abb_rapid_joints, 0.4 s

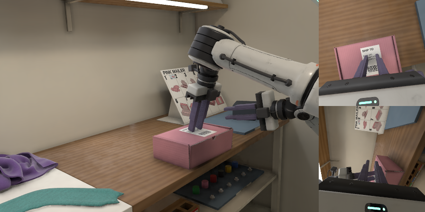R joints 11 20 -37 141 -26 -72 127, 504 -128 132, 98 6 -17, -17 -2 -99, 20. L joints 111 4 -108 70 100 -73 59, 577 -20 94, 30 -3 -95, -11 -99 0, 30. Torso joints 305. Base. Camera -17 806 380, 67 -72 -20, -74 -67 -4
T_ROB_R: MoveAbsJ [10.7,19.5,-36.7,141.0,-26.1,-72.5,127.4], vmax, fine, tool0;
T_ROB_R: g_MoveTo 20.3;
T_ROB_L: MoveAbsJ [110.8,3.7,-108.4,70.4,100.4,-72.6,58.7], vmax, fine, tool0;
T_ROB_L: g_MoveTo 29.8;
Set_torso [305.1];
Set_base [0.0,0.0,0.0];

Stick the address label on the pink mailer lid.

T_ROB_R: MoveAbsJ [10.7,19.5,-36.7,140.9,-26.0,-72.6,127.3], vmax, fine, tool0;
T_ROB_R: g_MoveTo 19.9;
T_ROB_L: MoveAbsJ [110.7,4.1,-108.4,72.2,100.5,-72.7,60.0], vmax, fine, tool0;
